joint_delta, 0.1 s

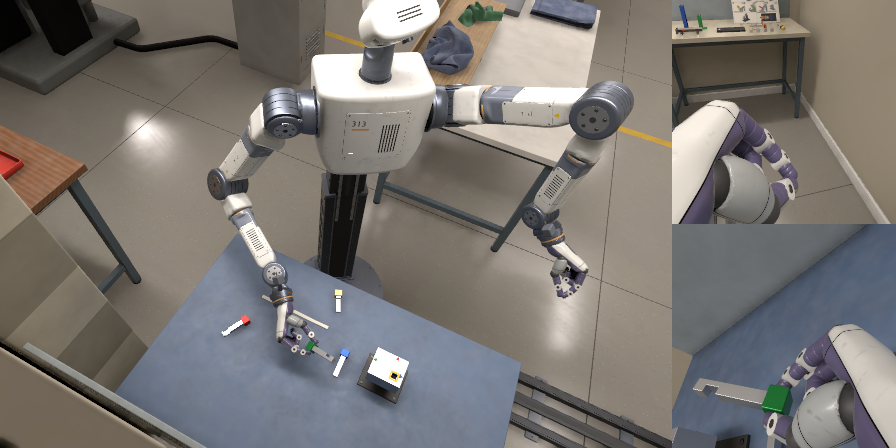R joints -12 32 -23 99 127 12 -6, 508 -202 90, 62 75 -21, 72 -66 -22, 8, tips 15 30 124, 15 62 125, 6 45 63, -10 42 57, -20 38 53. L joints -51 147 -22 121 164 60 45, 510 467 256, 63 -21 -75, -51 -84 -19, 0, tips 14 -41 121, 18 -49 121, 6 -45 63, -10 -42 56, -22 -38 54. Torso joints 910. Base. Camera 906 -263 1224, -57 14 -81, 15 99 6

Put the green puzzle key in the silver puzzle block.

R525529505461521363539492t505539481i508463480m500500500r500500499l501500500 Lt507472484i506526482m500500500r500500500l500500500 B500500500
